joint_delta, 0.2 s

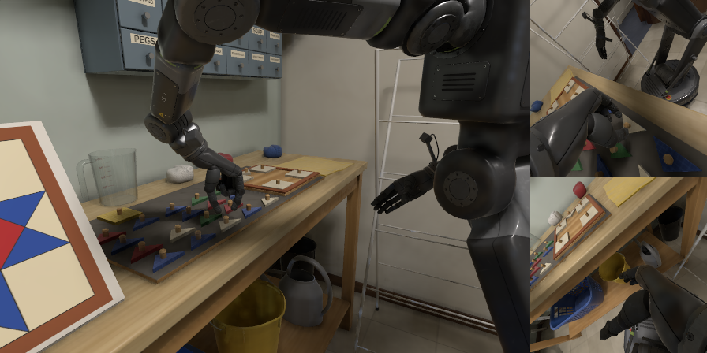R joints -16 26 -28 118 43 -45 57, 254 -8 -9, -21 87 -45, 91 0 -42, 96, tips 15 -12 123, 21 106 124, 4 106 125, -13 107 122, -28 104 102. L joints 41 94 -75 91 135 -62 -111, 253 479 57, 0 0 -100, -8 100 0, 11, tips 15 -28 124, 15 -65 125, 6 -43 74, -10 -40 66, -21 -39 60. Torso joints 397. Base. Camera -390 665 305, 88 -39 -26, -41 -91 -1

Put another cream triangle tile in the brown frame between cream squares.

L492485493484503509487499t500500500i500500500m500500500r500500500l500500500 B500500500
